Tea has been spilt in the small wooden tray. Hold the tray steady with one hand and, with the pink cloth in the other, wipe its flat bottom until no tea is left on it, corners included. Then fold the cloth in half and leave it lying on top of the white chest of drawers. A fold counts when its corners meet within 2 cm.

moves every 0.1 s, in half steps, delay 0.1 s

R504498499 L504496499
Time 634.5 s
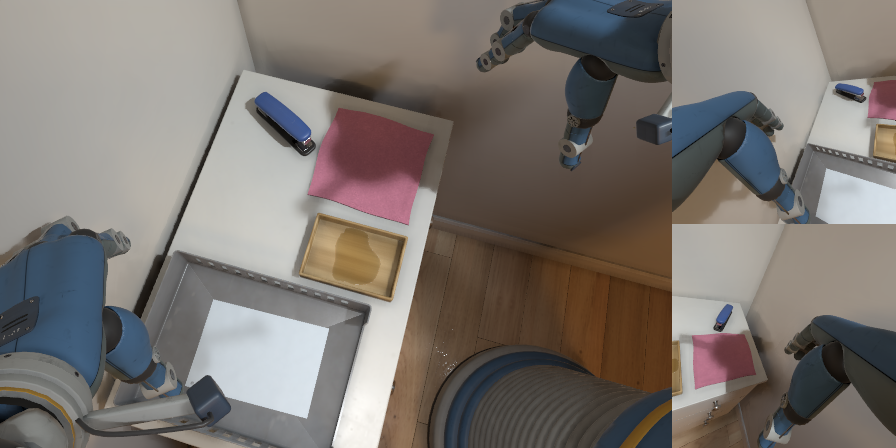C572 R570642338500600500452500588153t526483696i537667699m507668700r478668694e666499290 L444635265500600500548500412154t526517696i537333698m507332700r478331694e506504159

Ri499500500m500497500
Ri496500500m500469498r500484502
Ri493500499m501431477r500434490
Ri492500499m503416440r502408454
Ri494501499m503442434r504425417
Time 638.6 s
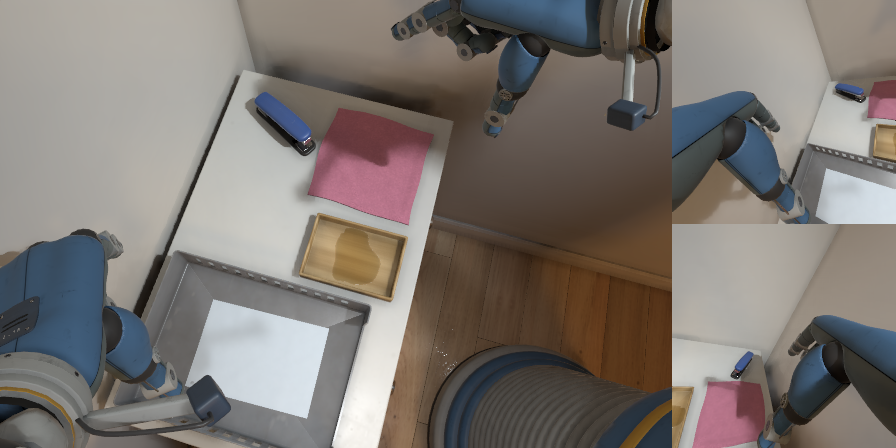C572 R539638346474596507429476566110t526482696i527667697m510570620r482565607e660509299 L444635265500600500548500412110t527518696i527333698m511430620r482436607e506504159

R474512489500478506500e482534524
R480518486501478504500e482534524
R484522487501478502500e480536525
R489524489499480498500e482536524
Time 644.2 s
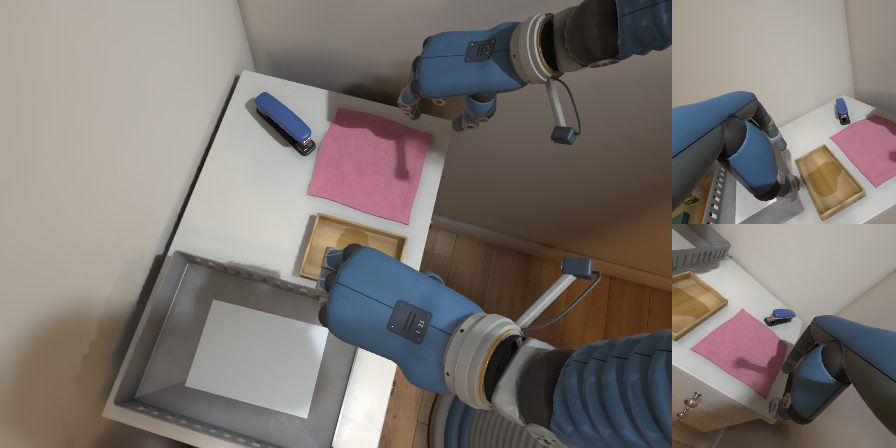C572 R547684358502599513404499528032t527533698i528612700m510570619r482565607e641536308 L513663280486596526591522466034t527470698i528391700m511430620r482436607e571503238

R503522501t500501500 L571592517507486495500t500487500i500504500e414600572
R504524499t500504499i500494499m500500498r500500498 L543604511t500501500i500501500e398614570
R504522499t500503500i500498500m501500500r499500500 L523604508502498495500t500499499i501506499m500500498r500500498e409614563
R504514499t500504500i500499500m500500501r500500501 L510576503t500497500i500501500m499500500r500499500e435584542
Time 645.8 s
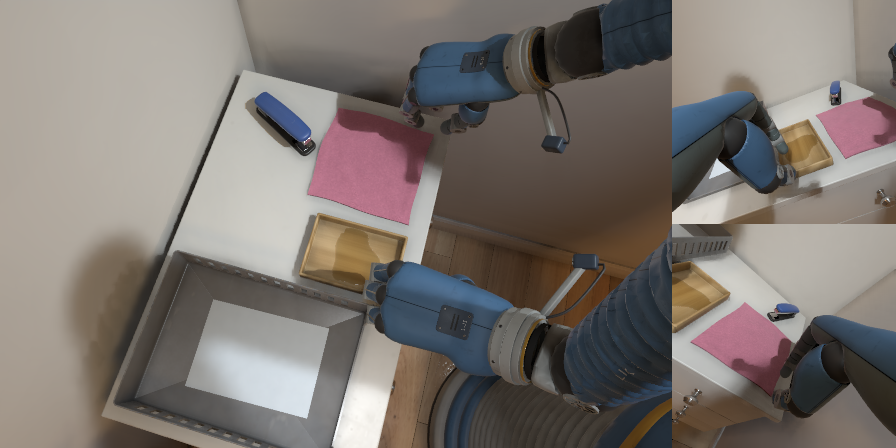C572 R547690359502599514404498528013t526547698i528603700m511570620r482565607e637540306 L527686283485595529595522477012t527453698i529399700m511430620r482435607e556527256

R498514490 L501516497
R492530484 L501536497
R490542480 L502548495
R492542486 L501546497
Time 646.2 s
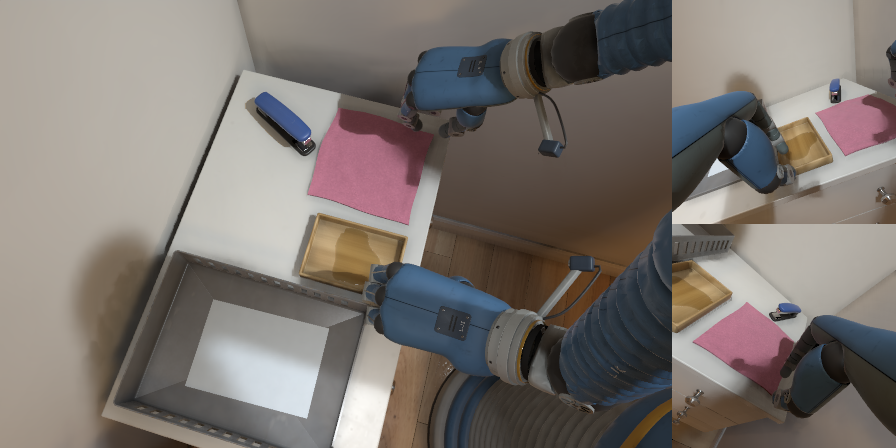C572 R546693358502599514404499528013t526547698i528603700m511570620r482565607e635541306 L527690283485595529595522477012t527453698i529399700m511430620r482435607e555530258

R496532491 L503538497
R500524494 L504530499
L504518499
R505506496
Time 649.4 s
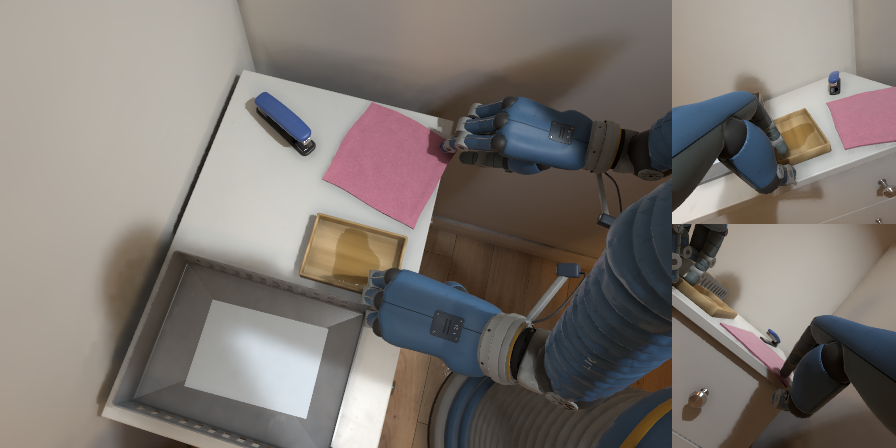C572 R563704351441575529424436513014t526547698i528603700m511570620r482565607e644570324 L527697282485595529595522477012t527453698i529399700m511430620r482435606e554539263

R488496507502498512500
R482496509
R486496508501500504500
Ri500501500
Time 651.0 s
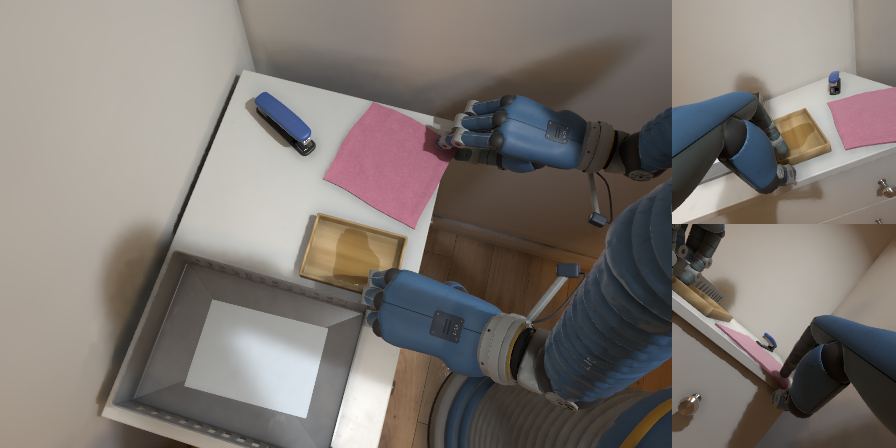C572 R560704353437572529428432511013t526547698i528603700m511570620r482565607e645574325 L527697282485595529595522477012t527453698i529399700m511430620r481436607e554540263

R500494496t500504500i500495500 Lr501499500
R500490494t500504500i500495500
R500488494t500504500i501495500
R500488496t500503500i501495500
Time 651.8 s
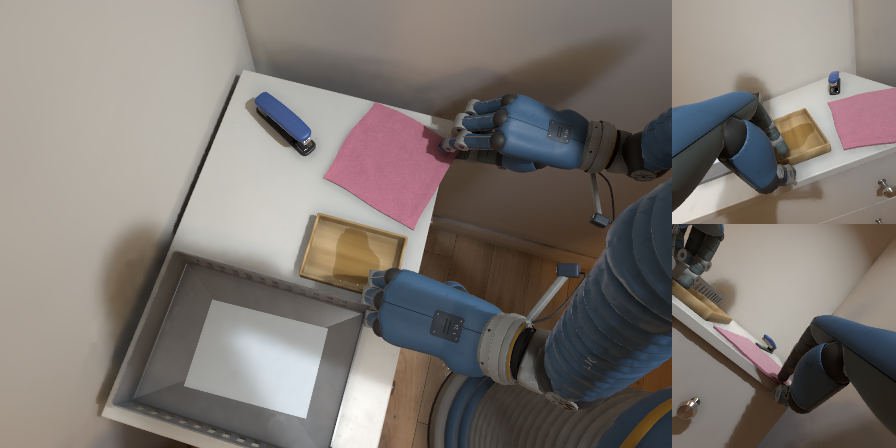C572 R559702352437572529428432511000t527555698i530591700m511570620r482565607e645572325 L527697282485595529595522477012t527453698i529399700m511430620r482435607e554539263

Rt500504500i500494500
Rt500504500i501494499
R501496497t500504500i501493499
R501494497t500504500
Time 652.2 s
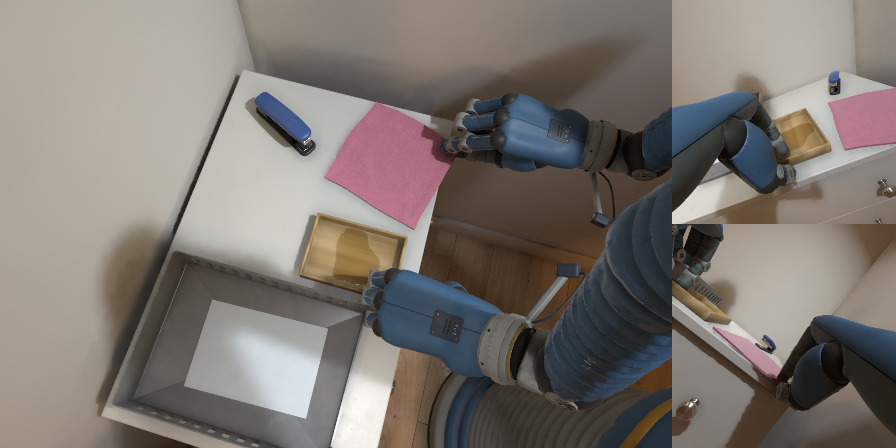C572 R559702352437572529428432511000t526559698i530587701m511570620r482565607e645572325 L527697282485595529595522477012t527453698i529399700m511430620r482436607e554539263

R501490497t500505500i500498499 Lr500500499
R500482500t500502499i500496499
R500466500t501510497i502488497m500500498r500500498
R502454499t502518494i504479493m500499495r500500495
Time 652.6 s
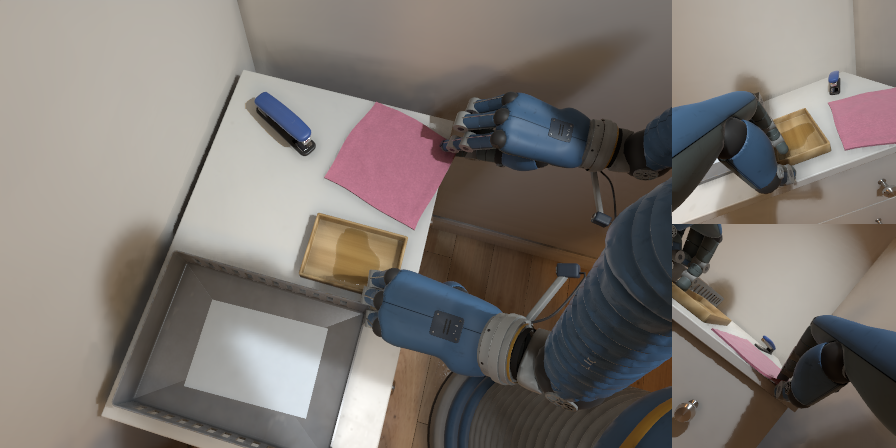C572 R559700352437572529428432511000t526559699i530586701m511570619r482565606e645571325 L527698282485595529595522477012t527453698i529399700m511430620r482436606e554540263

R501460497t503525491i505474490m500499495
R501474497m500500495r500500495 Lr499499501
Rm500500495r500500495
Rm500500495r500501495 Lr500500501
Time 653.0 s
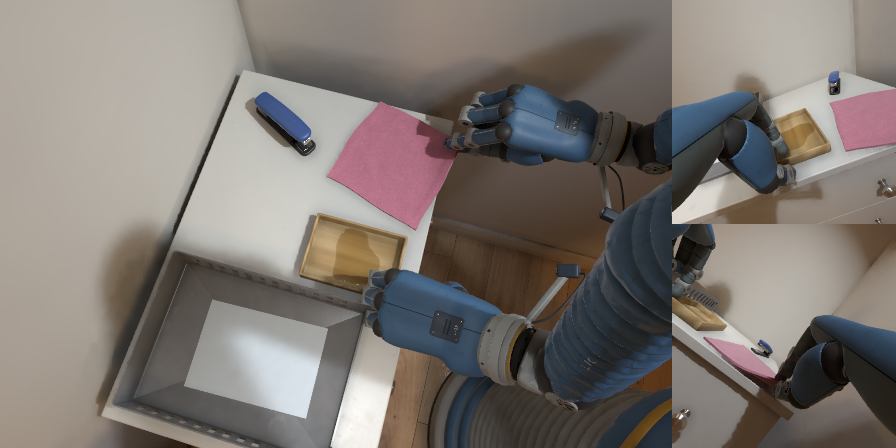C572 R559695352437572529428432511000t529560698i535584701m511569612r482565599e645565324 L527698282485595529595522477012t527453698i529399700m511430620r481435607e554540263

Rm500500495r500501496
Rm500500495r500501496
Rm501500495r500501496
Rm501501496r500501496
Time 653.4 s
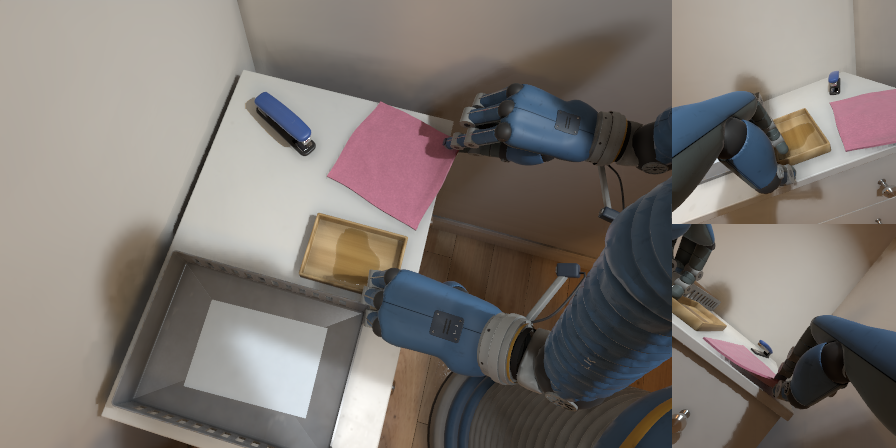C572 R559695352437572529428432511000t529560698i535584701m511569605r482566593e645565324 L527698283485595529595522477012t527453698i529399700m511430620r482436607e554540263

R502496499m500501497r500502497 Lt500499500
R497470499499502492500m500502498 Lt500496500i500503500
R493436498498504479500m500502498r499502499
R477404496498506467500 Lt500496500i500503500
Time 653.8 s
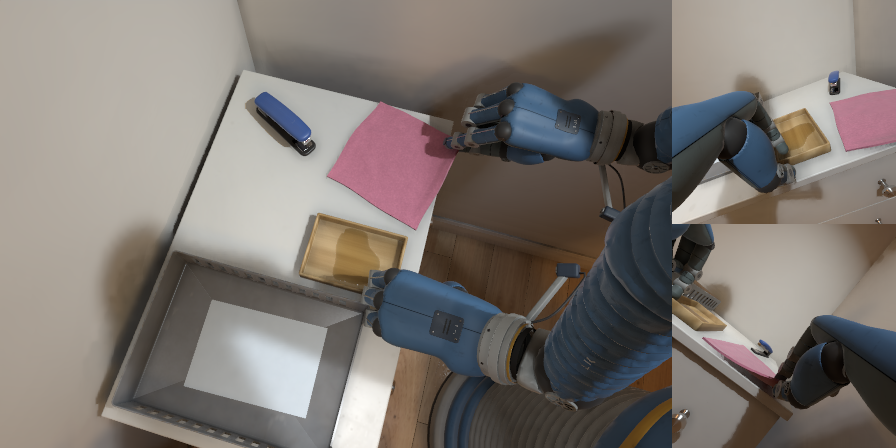C572 R559692353439574530426434512000t529559698i535584701m511572602r481568590e645560322 L527698283485595529595522477008t527449698i529401700m511430620r482436607e554540262

R466392490496508457500e494330419 L501498497t500497500i500504500
R451392485494508451500e499338410 Lt500497500
R444396483494508451500e510356415 Lt499497500i500504500
R437394482494506451500e505380412 Lt499497500i500504500
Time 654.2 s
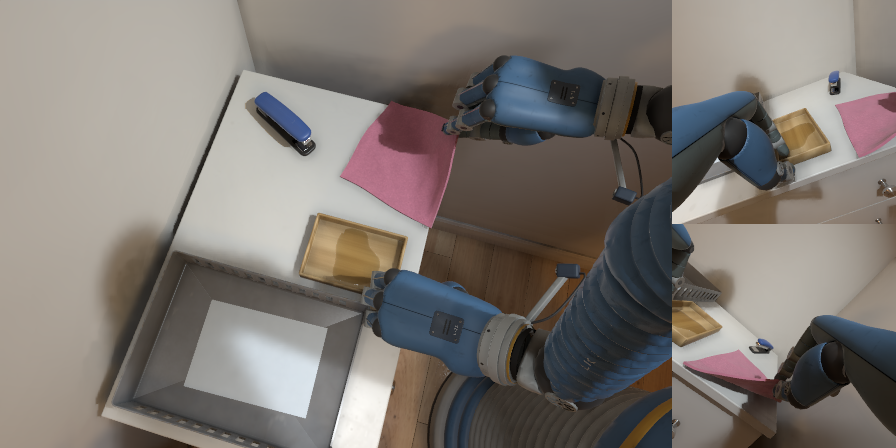C572 R554678352458586529414452517000t529559698i535583701m511572601r481569590e644539312 L527698282485595529595522477003t527446698i529405700m511430620r482436607e554540263

R431392477493504454500 Lt500497500i501504500
R424386470490500457500 Lt500496500i500504500
R419382463485496461500 Lt500496500i500504500
R417380457481490469500 Lt500496500i500504500
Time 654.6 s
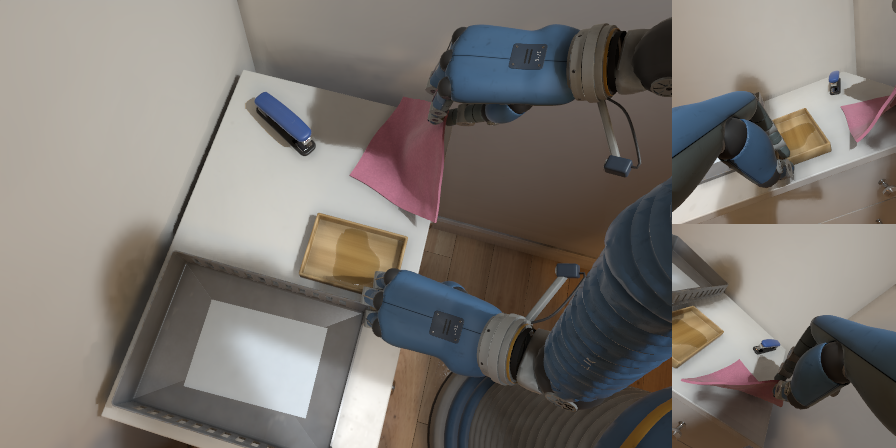C572 R542660347487596523404482521000t529559698i535583701m511572601r481569590e645517294 L527698282485595529595522477000t526441698i530410700m511430620r482436607e554540263

R419380457478484476500 Lt500496500i501505500
R422384453475480486500 Lt500501500i500501500
R423390451473478491500 Lt500498499i500503499m500500499r500500498
R423400440473478496500 Lt501494498i501506497m500501495r500500495
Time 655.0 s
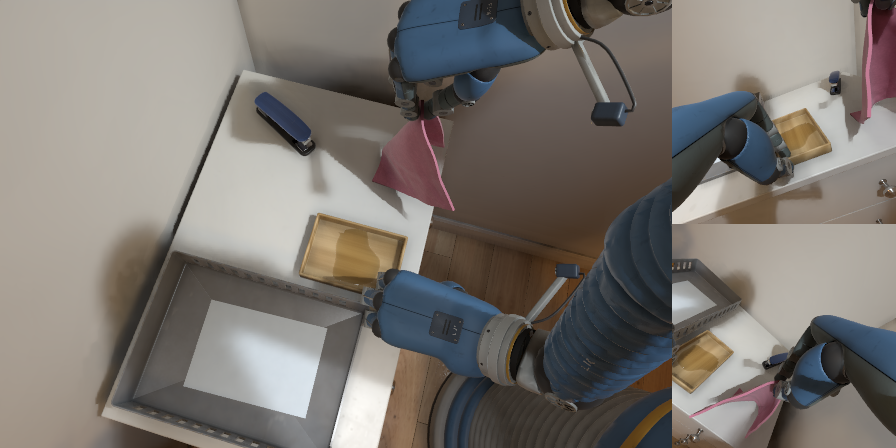C572 R530644339498599512401497514000t529559698i535583701m511572601r481569590e651518301 L527698282485595529595522477000t526440698i530411701m511430620r482436607e554540263

R423414425473480498500 Lt501492498i502508497
R424436405478486500500 Lm500501495r500500495
R429456388486490501500e447538486 Lt500495499i500505499m500500495r500500495
R432476374e441520463 Lt500498499i500503499m500500495r500499495
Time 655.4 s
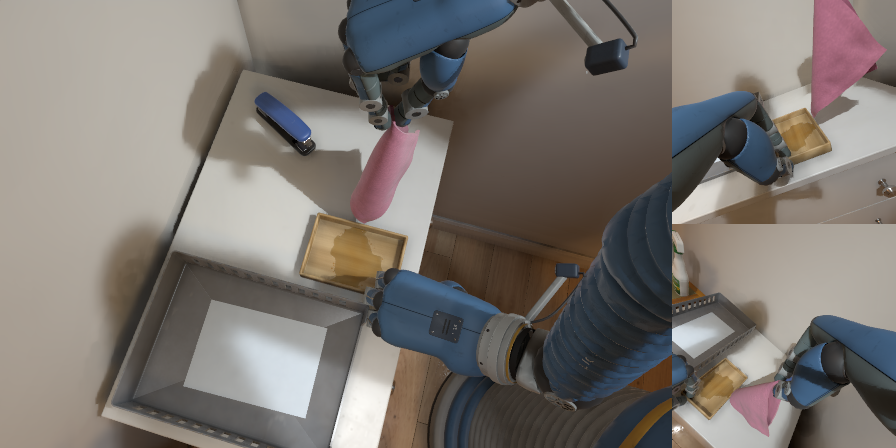C572 R517630327502600499400502505000t529559698i535583701m511572601r481569590e650526308 L527698283485595529595522477000t527439698i531412700m511431614r482435600e554540263

R435486371 Lm500500495r500499496
R452492399 Lm500499496r500498497
R472494440
R493496477 Lr500499500
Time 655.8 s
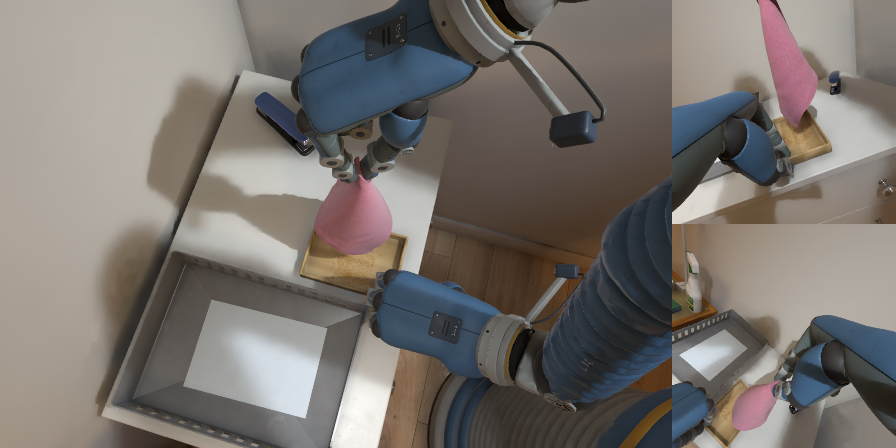C572 R506628308502600497400502503000t529559698i535583701m511572601r481569590e641526299 L527698282485595529595522477000t527440697i530412700m511430607r482434595e554540263

R503496497
hold
hold
hold
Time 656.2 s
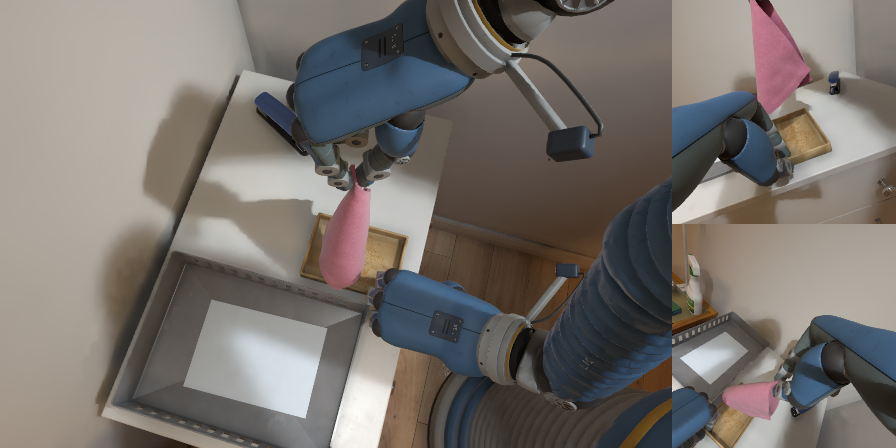C572 R506628306501600497400501503000t529559698i535583701m511572601r481569590e640525298 L527698283485595529595522477000t527440697i530412700m511430607r481433595e554540263

hold
L503496497
R506494498
hold
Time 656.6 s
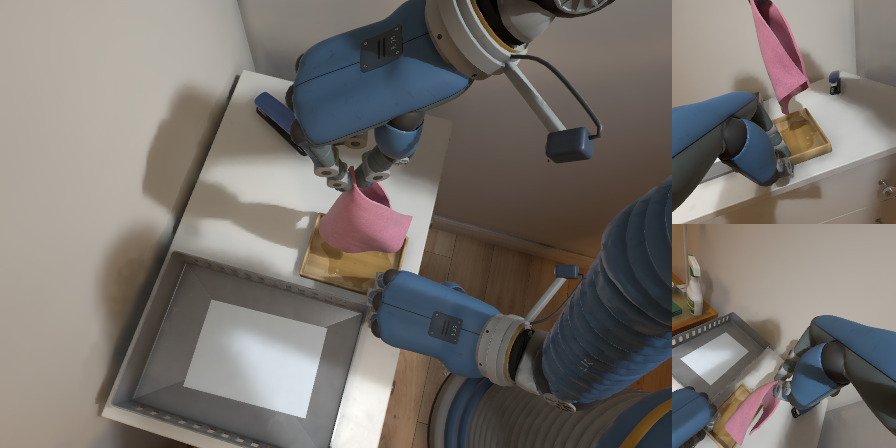C572 R505628306500600497400501503000t529559698i535583701m511572601r481569590e640525298 L527698282485595529595522477000t527440697i530412700m511430607r481433595e554540263

hold
hold
hold
L502496499
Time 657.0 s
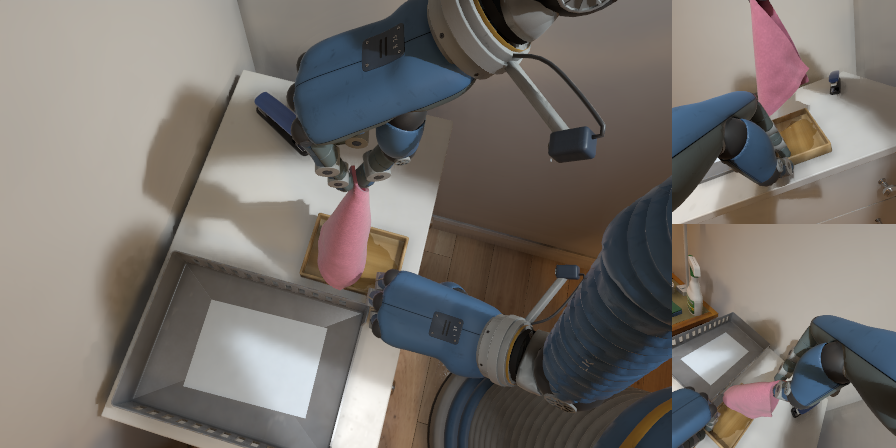C572 R506628306500600497400500503000t529559698i535583701m511572601r481569590e640525298 L527698282485595529595522477000t527440697i530412700m511430607r481433595e554540263

hold
hold
hold
hold
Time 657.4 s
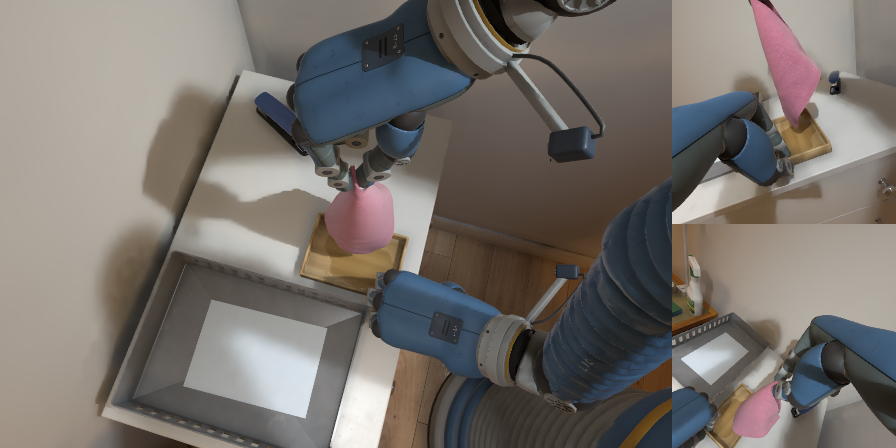C572 R506628306500600497400500503000t529559698i535583701m511572601r481569590e640525298 L527698282485595529595522477000t527440697i530412700m511430607r481433595e554540263

hold
hold
hold
hold
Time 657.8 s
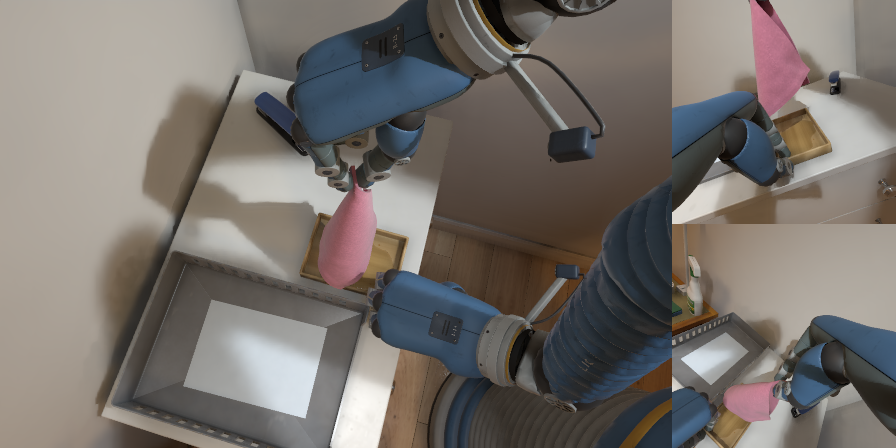C572 R506628306500600497400500503000t529559698i535583701m511572601r481569590e640525298 L527698282485595529595522477000t527440697i530412700m511430607r481433595e554540263

hold
hold
hold
hold
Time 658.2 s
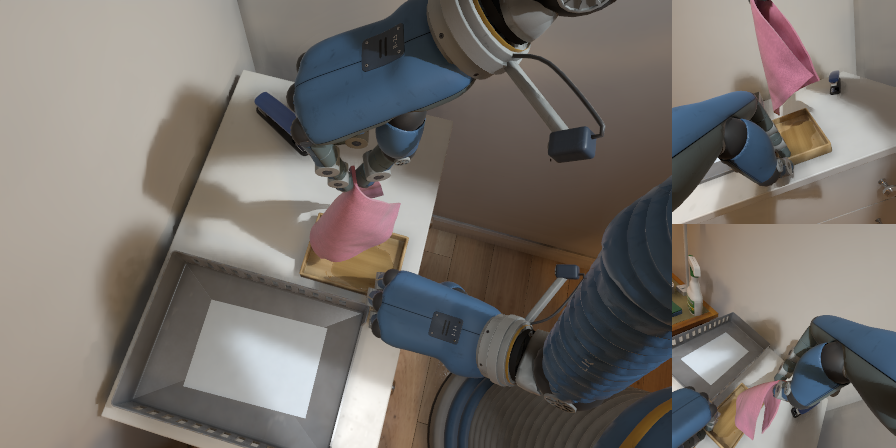C572 R506628306500600497400500503000t529559698i535583701m511572601r481569590e640525298 L527698282485595529595522477000t527440697i530412700m511430607r481433595e554540263

hold
hold
hold
hold
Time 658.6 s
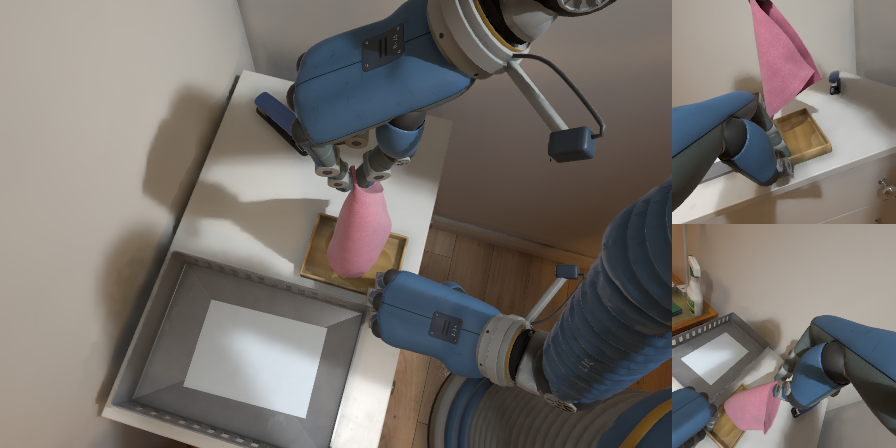C572 R506628306500600497400500503000t529559698i535583701m511572601r481569590e640525298 L527698282485595529595522477000t527440697i530412700m511430607r481433595e554540263

hold
hold
hold
hold
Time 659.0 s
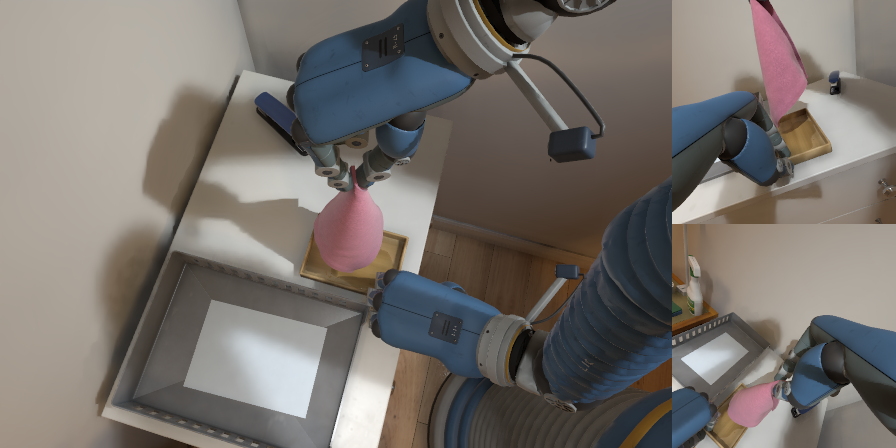C572 R506628306500600497400500503000t529559698i535583701m511572601r481569590e640525298 L527698282485595529595522477000t527440697i530412700m511430607r481433595e554540263

hold
hold
hold
hold
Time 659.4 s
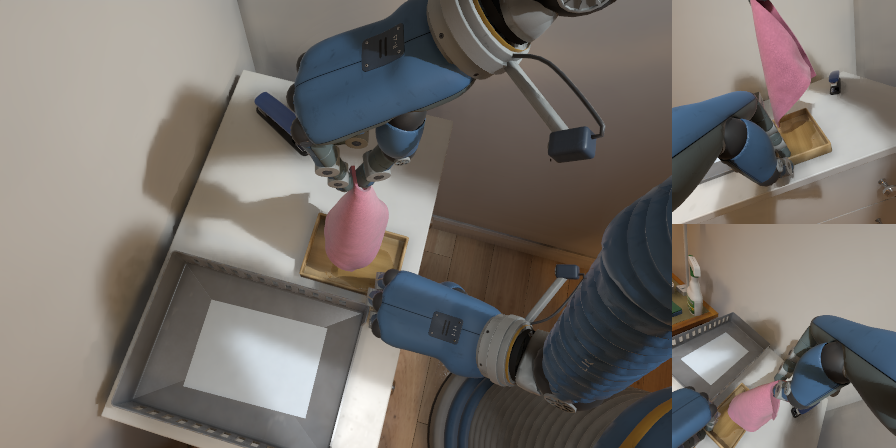C572 R506628306500600497400500503000t529559698i535583701m511572601r481569590e640525298 L527698282485595529595522477000t527440697i530412700m511430607r481433595e554540263

hold
hold
hold
hold
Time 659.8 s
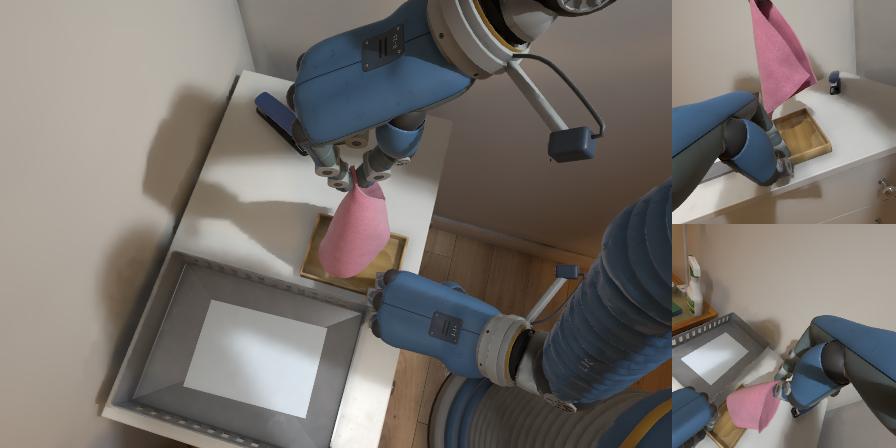C572 R506628306500600497400500503000t529559698i535583701m511572601r481569590e640525298 L527698282485595529595522477000t527440697i530412700m511430607r481433595e554540263

hold
hold
hold
hold
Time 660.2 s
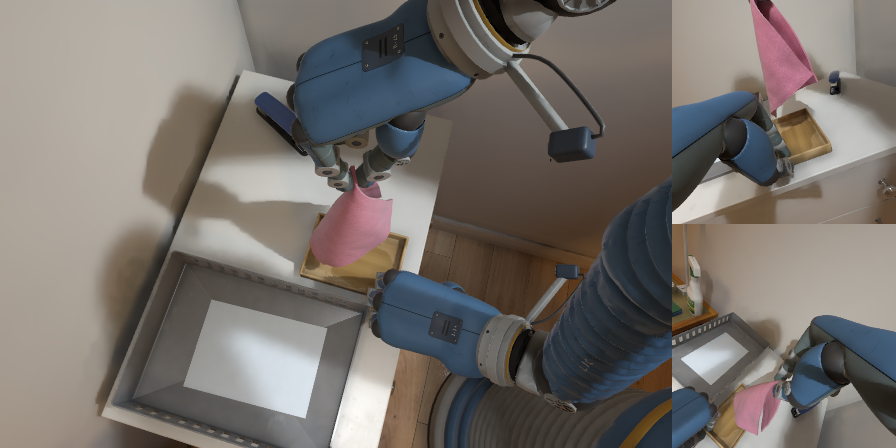C572 R506628306500600497400500503000t529559698i535583701m511572601r481569590e640525298 L527698282485595529595522477000t527440697i530412700m511430607r481433595e554540263

hold
hold
hold
hold
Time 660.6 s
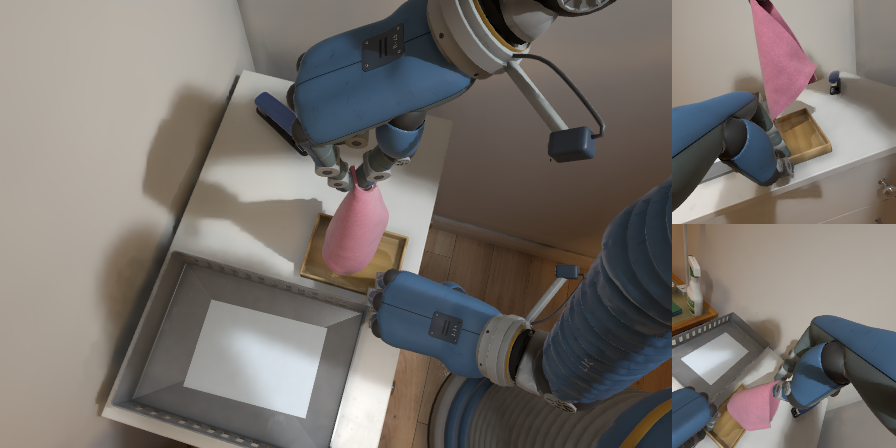C572 R506628306500600497400500503000t529559698i535583701m511572601r481569590e640525298 L527698282485595529595522477000t527440697i530412700m511430607r481433595e554540263

hold
hold
hold
hold
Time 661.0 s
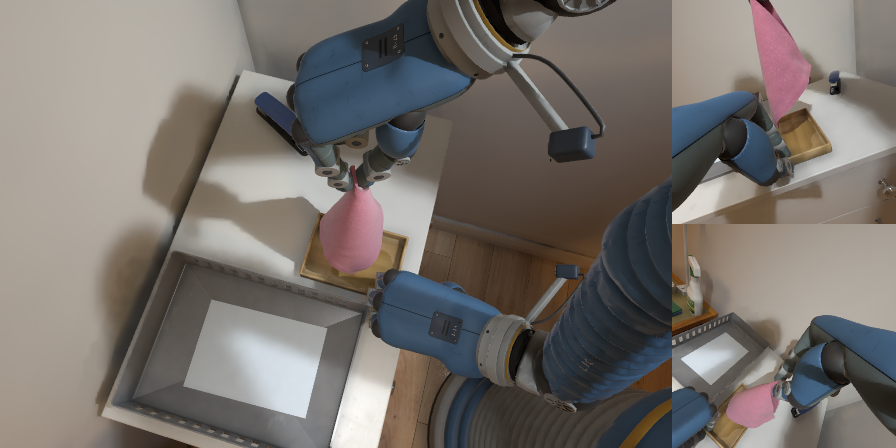C572 R506628306500600497400500503000t529559698i535583701m511572601r481569590e640525298 L527698282485595529595522477000t527440697i530412700m511430607r481433595e554540263

hold
hold
hold
hold
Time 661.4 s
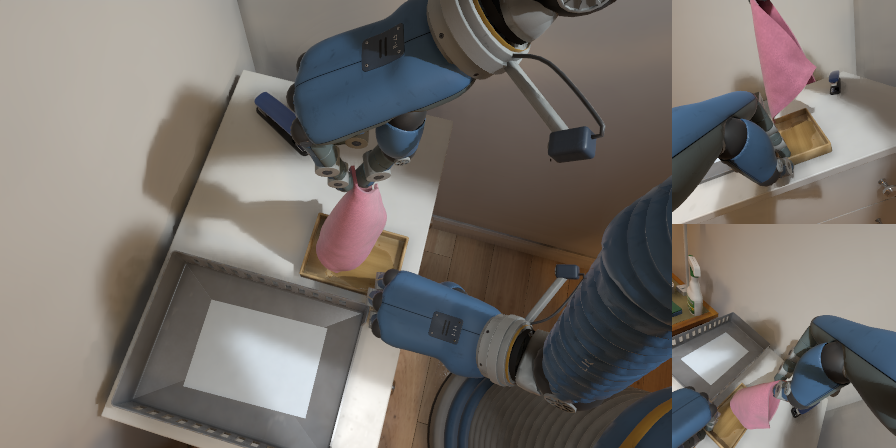C572 R506628306500600497400500503000t529559698i535583701m511572601r481569590e640525298 L527698282485595529595522477000t527440697i530412700m511430607r481433595e554540263

hold
hold
hold
hold
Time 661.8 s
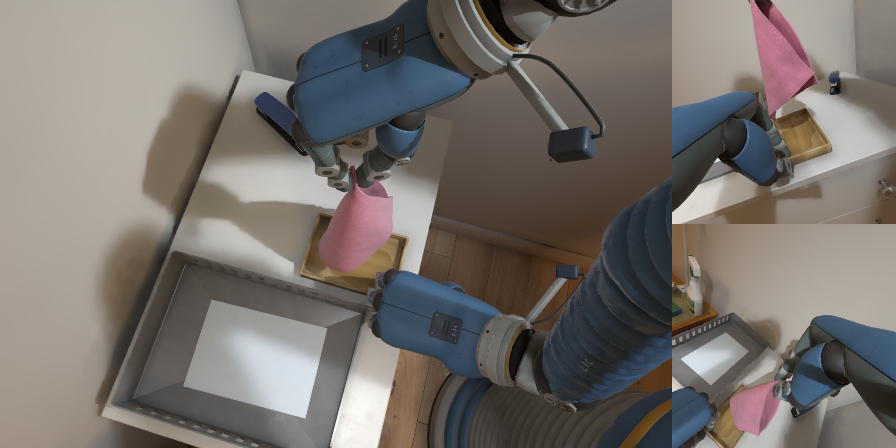C572 R506628306500600497400500503000t529559698i535583701m511572601r481569590e640525298 L527698282485595529595522477000t527440697i530412700m511430607r481433595e554540263

hold
R498536511496498501500
R492576523490494502500
R493612531486492503500 L504498499
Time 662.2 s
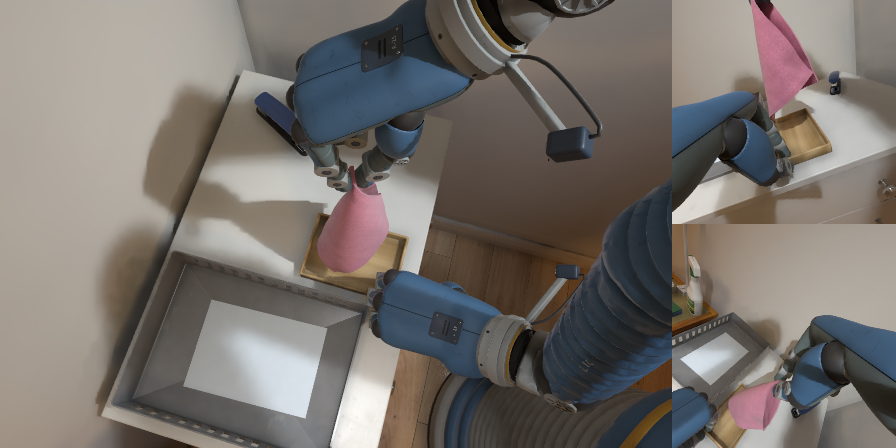C572 R505630307500600496400500502000t529559698i535583701m511572601r481569590e640526298 L527698282485595529595522477000t527440697i530412700m511430607r481433595e554540263

R498624529486492503500
R521616511489494504500
R543606490491494505500
R561598474491496505500 Lt501496499
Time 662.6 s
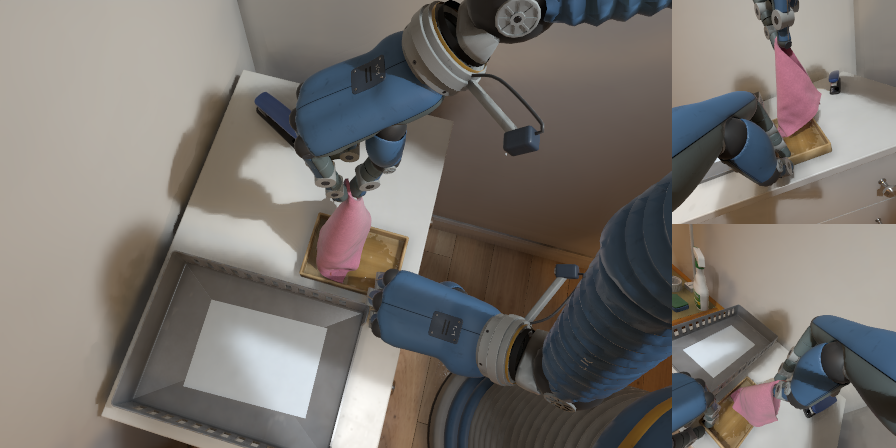C572 R506652310500599488400499497000t529560698i535583701m511572601r481569590e639544311 L527698282485595529595522477000t527440697i530412700m511430607r481433595e554540263

R568594469493496505500 Lt501497500i500502500
R569594469493496503500 Lm500500501
R563592469492496501500 L502498499i500503499
R546594474492494501500 Lt501496499i501504499
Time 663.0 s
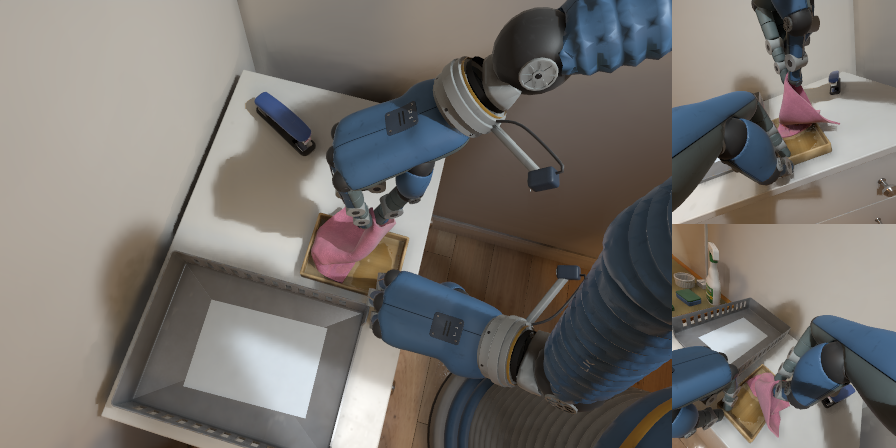C572 R515666305497599485400496495000t529560698i535583701m511572601r481569590e644547316 L527698282485595529595522477000t527439698i530412700m511430607r481433595e554540263

R522592481489494500500
R488584492489492500500
R460572503489494500500 Li500505499
R445562507490494502500 Lt501495498i500505498m500500499
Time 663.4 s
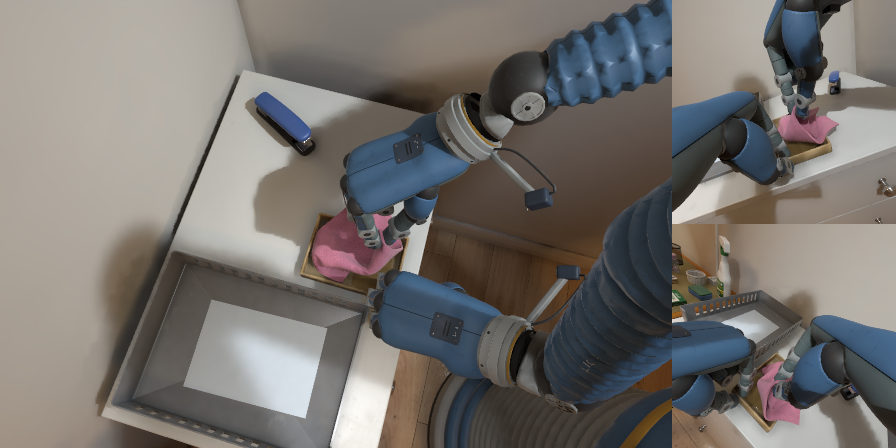C572 R516683302498598478400496491000t529560698i535583701m511572601r481569590e644565322 L527698282485595529595522477000t527439698i530412700m511430608r481433595e554540263

R443558509491496504500 Lt501494498i501506498m500499497r500499498
R458552508 Lt501493498i501506498m500499496r500499497
R472548505496500506500 Lt501492498i501507498m500499496r500499496
R490542502 Li501508498m500499497
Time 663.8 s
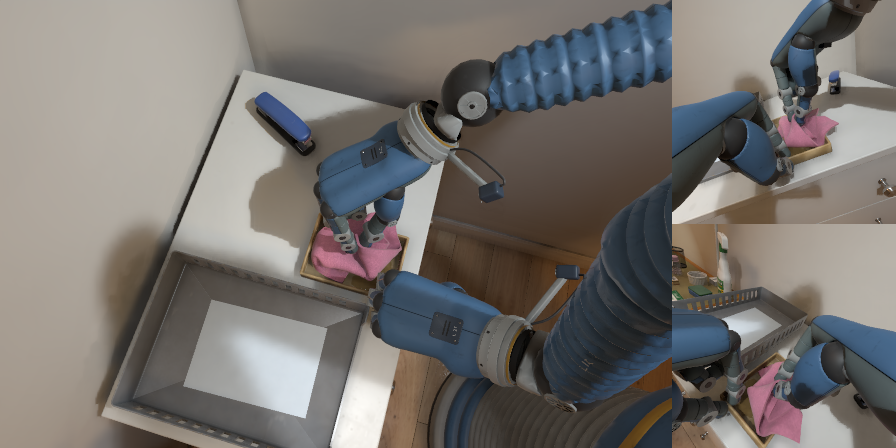C572 R509691303499596473401496489000t529560698i535583701m511572601r481569590e639580321 L527698282485595529595522477000t527439698i530413700m511429604r481432593e554540263

R504536494 Lt501493498i501507498r500499498
R529524480e516518513 Lt501496499i501504499m500500499
R550510470e528490523 Lt501497499m500501502r500501502e494504500
R569506458t500524492e534472527 Lm500501504r500502504
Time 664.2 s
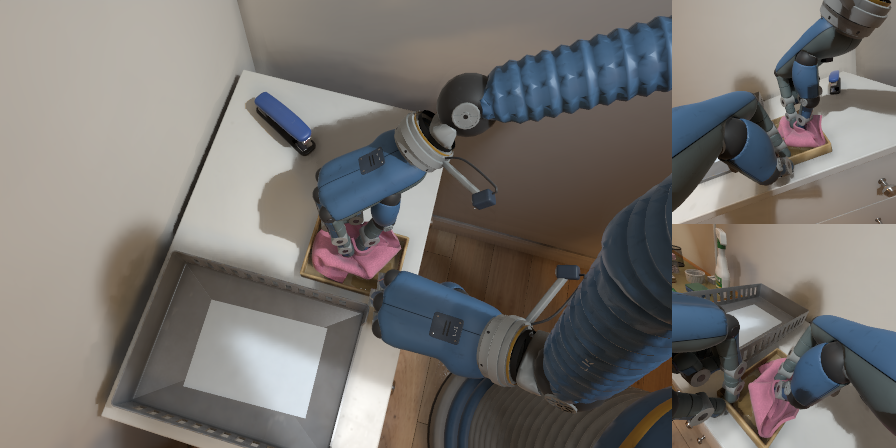C572 R510696302497596473401493490000t529560698i535583701m511572601r481569590e640585322 L527698282485595529595522477000t527439698i530413700m511428603r481431591e554540263

R572504455e531470524 Li500503499m500501504
R550506453e515486511 Lr500501502
R520506458 Lt500495499i501505498r500500501
R479506463 Lt500496499i501504498m500500501
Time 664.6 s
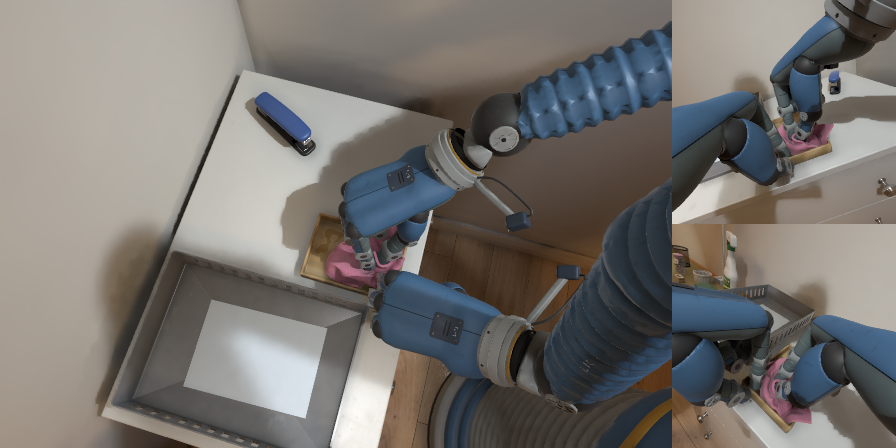C572 R518696296495596474401492490000t529560698i535584701m511572601r481569590e645578325 L527698282485595529595522477000t527439698i530412700m511429606r481433595e554540262

R451506468 L502498499r500500501
R431504467
R423504472 Lt500495499i501506499m500500499r500500499
R421504484501500502500 Lm500500498r500499498
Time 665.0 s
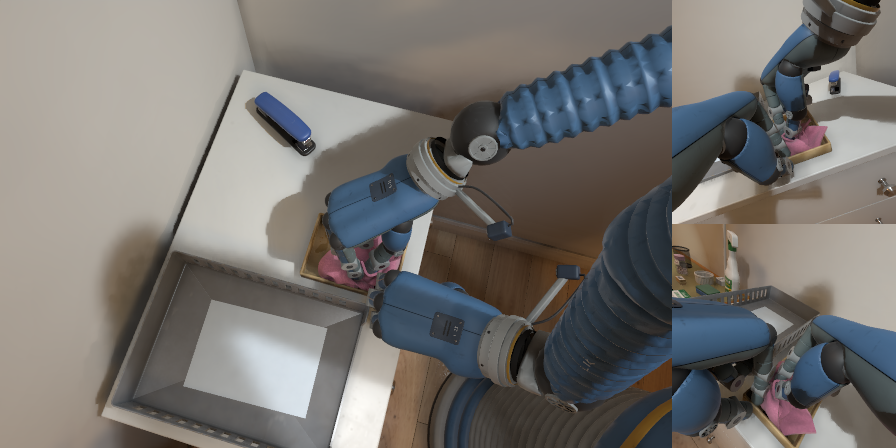C572 R509697292498596473401495489000t529560698i535583701m511572601r481569590e636582319 L527698282485595529595522477000t527438697i530411700m511429607r481433595e554540263

R420504499 Lt500494499i501509498m500499496r500499497
R427504518 Lt500494498i501510497m500499496r500499497
R444504533 Lt501493498i502511496r500499497
R472504550 Lm500500498
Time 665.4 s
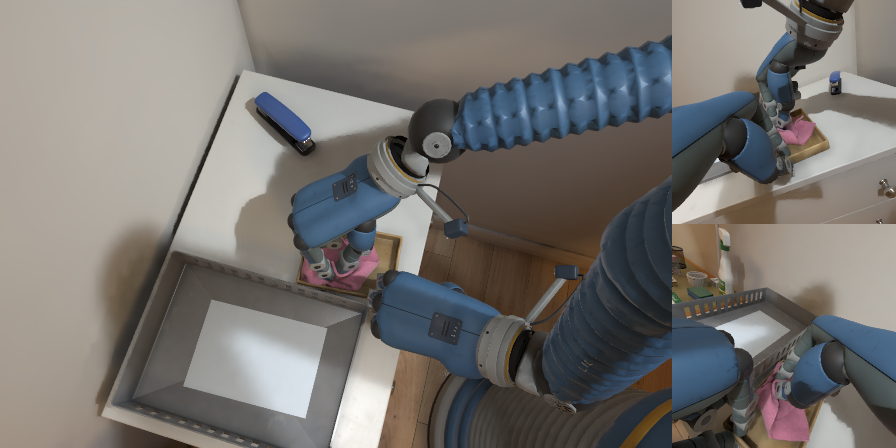C572 R497697294499596472401496488000t529560698i535583701m511572601r481569590e628591311 L526698282485595529595522477000t527437697i530411701m511428603r481432591e554540263

R498504567
R520504578
R534504581
R551504555
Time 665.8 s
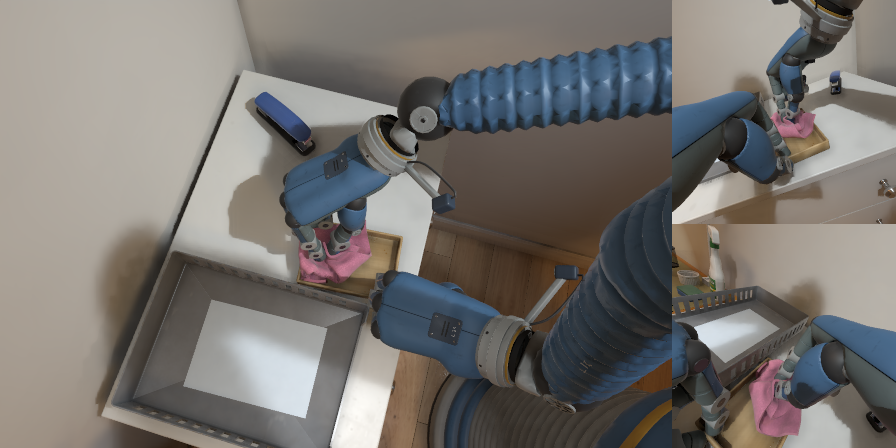C572 R496697303498596473401494489000t529560698i535584701m511572601r481569590e628594311 L526698282485595529595522477000t527437697i530411701m511428602r481431590e554540263

R567504530
R580504501
R587504487
R589504480 Lt500496499i501507498
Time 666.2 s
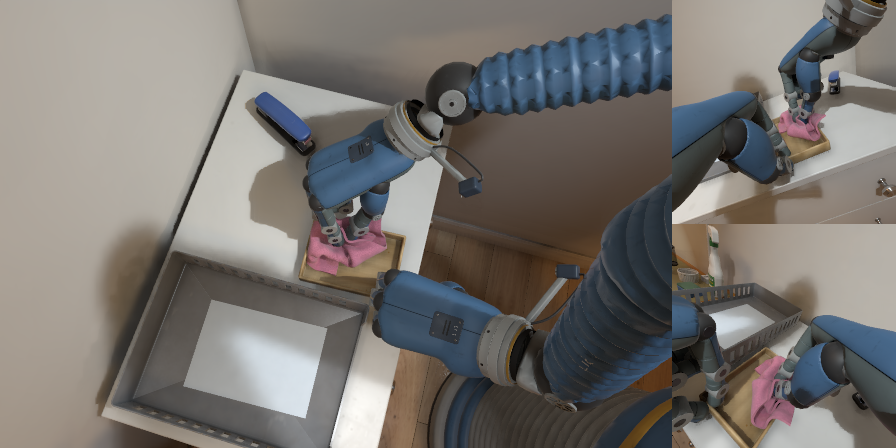C572 R507697307495596474401493490000t529560698i535584701m511572601r481569590e639588321 L527698282485595529595522477000t527437698i530411700m511428602r481431590e554540263

R589504476 L501498497500500500500t499498499i500505499m500500501r500500501
R589506474 Lm500501503r500501503
R582506468 L501498497t500496499i501507498
R557506452 Lt500494499m500500501r500500501
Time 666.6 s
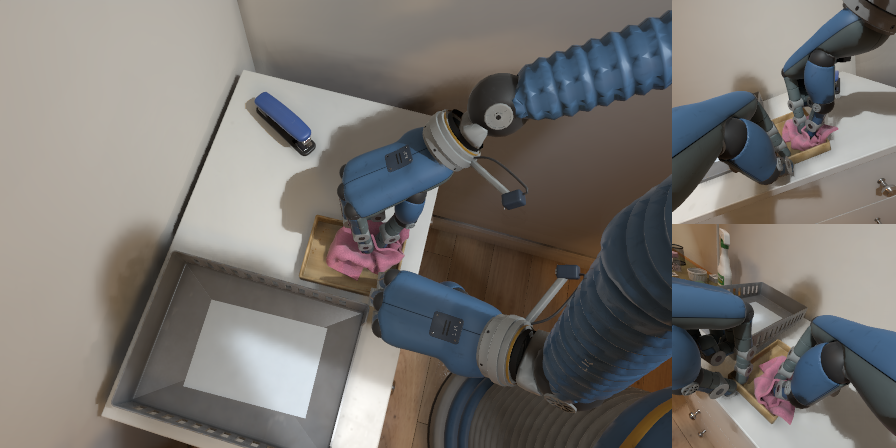C572 R520696304494597474401492491000t529560698i535584701m511572601r481569590e648579328 L527698282485595529595522477000t527438698i530412701m511429604r481432593e553540263

R529506437 Lt500493498i501508497m500499499r500499499
R511506444 Lt500492498m500499498r500499498
R506506459 Lt501491497i501509497
Lm500500498r500500498
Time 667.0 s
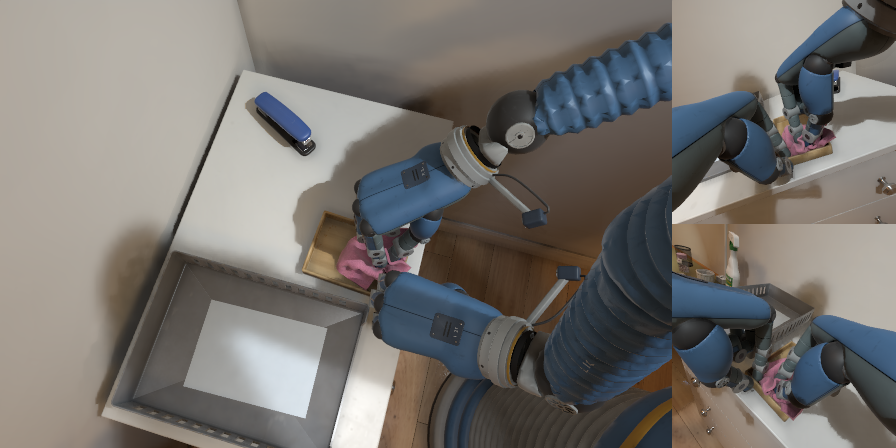C572 R523696297495597475401493490000t526561698i535584701m511572601r481569590e648575327 L527698282486595529595521477000t526439698i530413700m511428603r481431591e553540263

hold
hold
hold
hold
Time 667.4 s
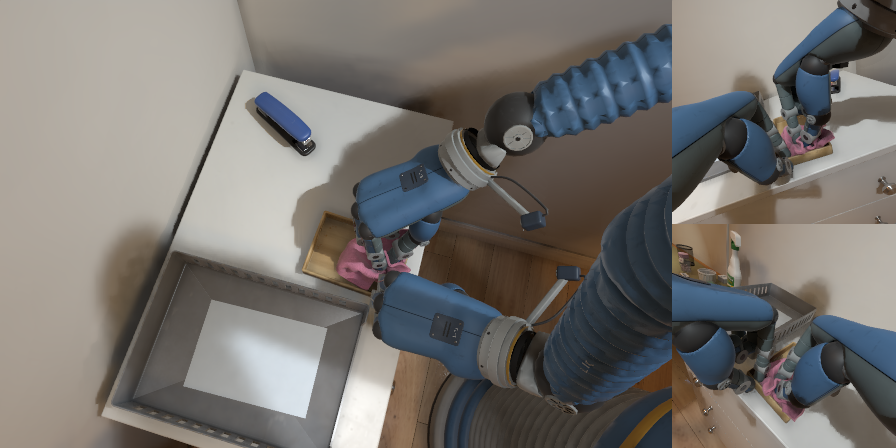C572 R523696297496597474401493489000t526562698i535584701m511572601r481569590e647575327 L527698282486595529595521477000t526439698i530413700m511428601r481431590e553540262

hold
R485504473
R461504461
R436504456
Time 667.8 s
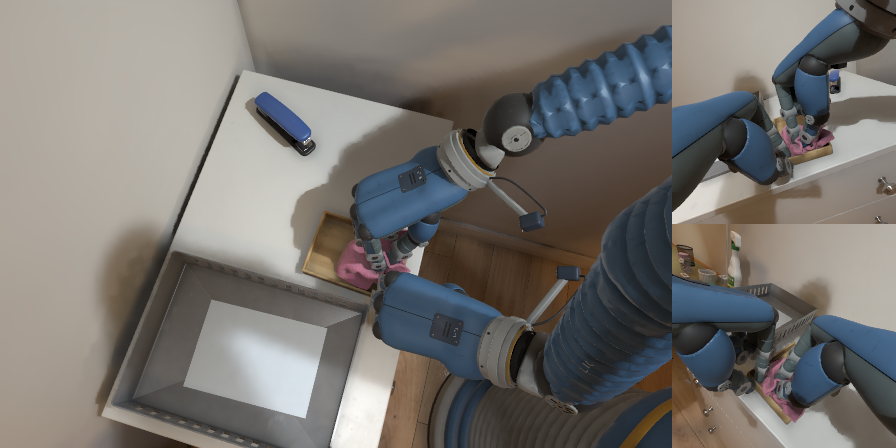C572 R521696296496596474401493489000t526561698i535584701m511572601r481569590e647575327 L527698282486595529595521477000t526439698i530413700m511428601r481431590e553540262

R422504464e438554456
R417504479
R416504494501500502500
R416502509
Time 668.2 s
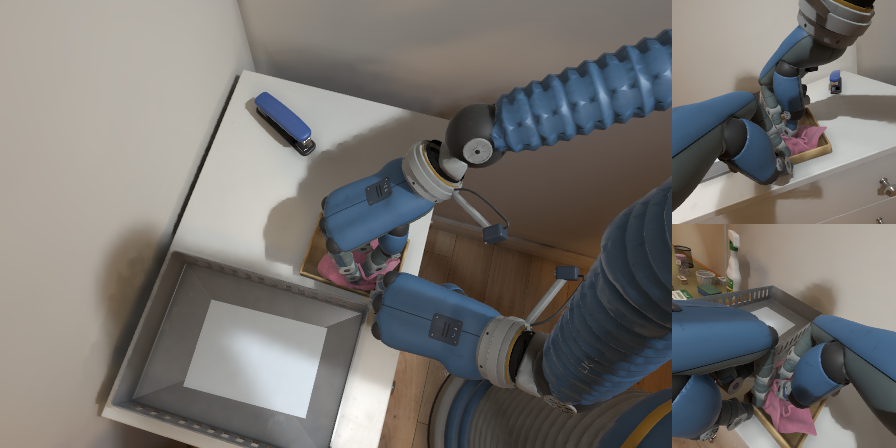C572 R509697292499596473401495488000t527561698i535584701m511572601r481569590e637580320 L526698282485595529595522477000t526438697i530412700m511428601r481431590e553540263

R423504517
R460504530
R504502539
R549502537
